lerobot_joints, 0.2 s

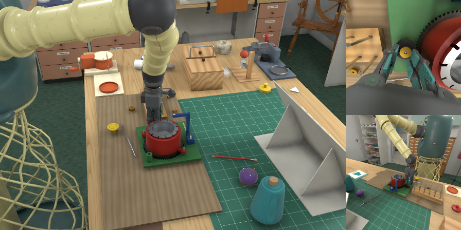R joints 112 37 34 121 -96 -44 -75, 586 -197 70, 0 0 -100, -47 -88 0, 32. Torso joints 846. Base. Camera 218 -1276 919, 31 75 -58, 92 -38 0
{"j1.pos": 111.9, "j2.pos": 36.7, "j3.pos": 33.5, "j4.pos": 120.8, "j5.pos": -96.1, "j6.pos": -44.5, "j7.pos": -74.5, "grip.pos": 29, "t1.pos": 845.9, "forward.pos": 0.0, "left.pos": 0.0, "turn_left.pos": 0.0}

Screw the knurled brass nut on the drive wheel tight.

{"j1.pos": 112.4, "j2.pos": 36.5, "j3.pos": 32.7, "j4.pos": 120.8, "j5.pos": -95.9, "j6.pos": -43.8, "j7.pos": -82.2, "grip.pos": 29, "t1.pos": 846.0, "forward.pos": 0.0, "left.pos": 0.0, "turn_left.pos": 0.0}
